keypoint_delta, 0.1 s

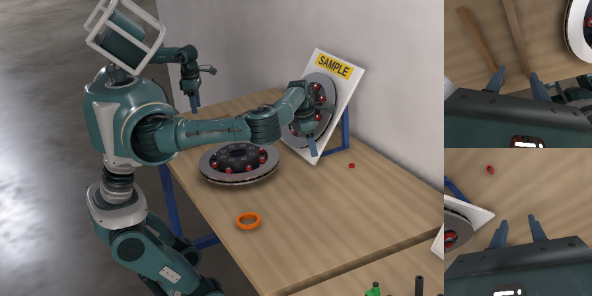R 183 857 1593, 15 99 0, -1 0 -100, 42. L -205 820 1964, 1 100 0, -15 0 -99, 52. Base. Camera 968, -6 45 89, 99 13 0

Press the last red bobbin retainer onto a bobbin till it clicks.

R547505510495498505515498506 L500500500
